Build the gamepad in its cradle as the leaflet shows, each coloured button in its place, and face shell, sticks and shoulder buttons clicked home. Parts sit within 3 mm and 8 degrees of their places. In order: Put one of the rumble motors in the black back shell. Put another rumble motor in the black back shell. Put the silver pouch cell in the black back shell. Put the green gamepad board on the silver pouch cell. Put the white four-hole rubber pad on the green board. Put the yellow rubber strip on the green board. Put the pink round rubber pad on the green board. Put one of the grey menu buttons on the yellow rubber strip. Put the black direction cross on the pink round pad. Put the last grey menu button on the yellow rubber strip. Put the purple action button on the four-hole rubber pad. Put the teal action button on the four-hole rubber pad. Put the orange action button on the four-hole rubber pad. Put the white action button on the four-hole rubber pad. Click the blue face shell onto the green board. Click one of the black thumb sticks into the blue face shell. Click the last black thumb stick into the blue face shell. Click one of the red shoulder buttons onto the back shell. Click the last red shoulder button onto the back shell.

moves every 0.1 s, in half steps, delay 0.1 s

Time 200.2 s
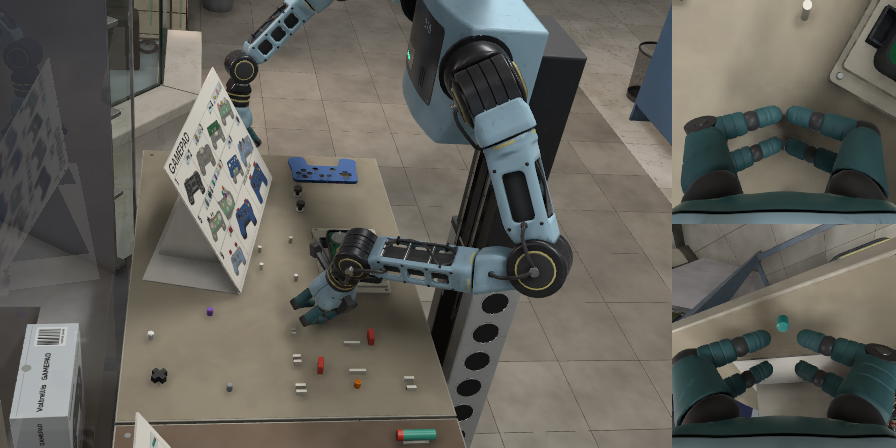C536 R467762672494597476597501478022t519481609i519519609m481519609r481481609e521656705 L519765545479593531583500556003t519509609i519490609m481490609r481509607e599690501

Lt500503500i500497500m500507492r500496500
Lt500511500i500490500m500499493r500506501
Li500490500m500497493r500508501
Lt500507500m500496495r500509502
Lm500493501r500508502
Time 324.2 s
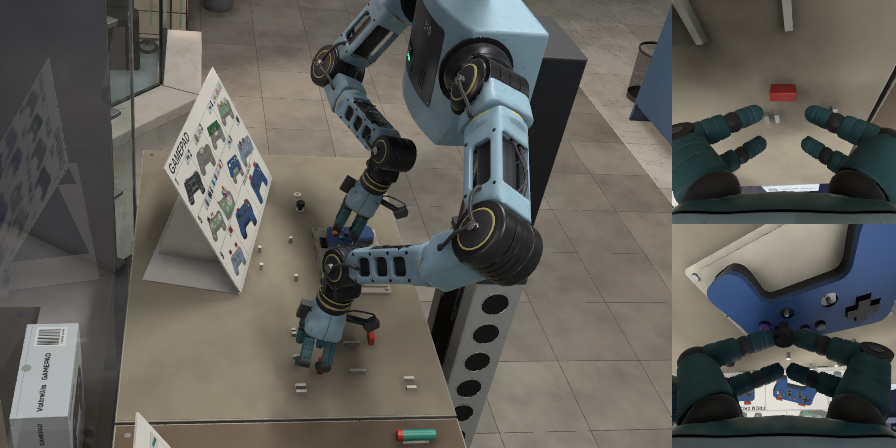C536 R531752595467594509476501403014t519485609i519515609m481510606r481492606e523694663 L515760510479598501498500400036t519526610i519474610m481474610r481526610e568657468

R502508500500498500500i500495497m500501500r500499500
R502508502t500503498
R502506502m500501501r500499501
hold
Rt500504498r500501500
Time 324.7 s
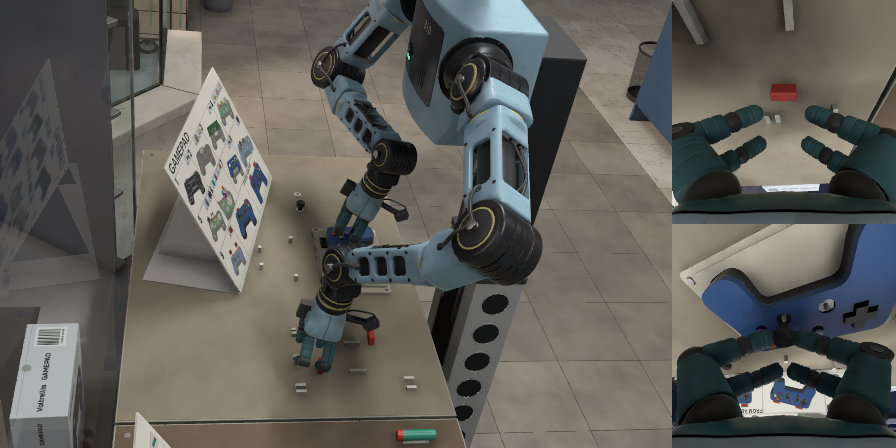C536 R531754595467594508478501403014t519485609i519515609m481511607r481491607e524695662 L515760510479598501498500400036t519526610i519474610m481474610r481526610e568657468

Ri500494496m500499499
hold
hold
hold
Ri500495497m500501500r500499500
Rt500503499m500501501
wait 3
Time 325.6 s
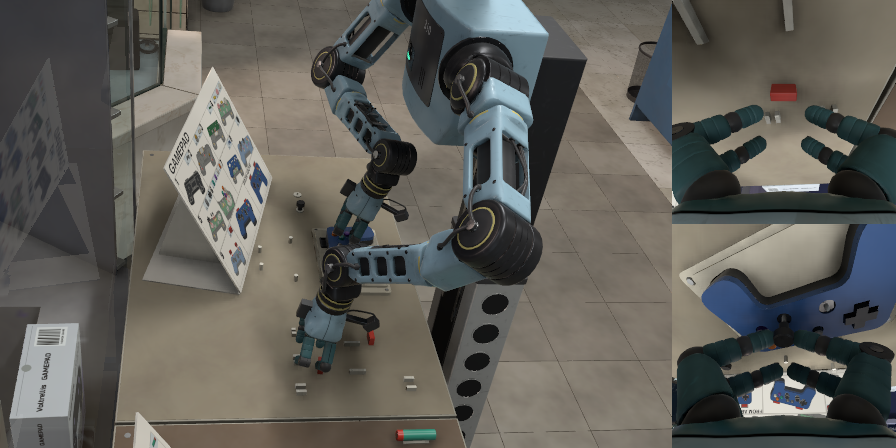C536 R531754595467594508477501403014t519485609i519515609m481511606r481491606e524695662 L515760510479598501498500400036t519526610i519474610m481474610r481526610e568657468

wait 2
R502504500
R502506500
R502508502
R500508502
hold
R500506504
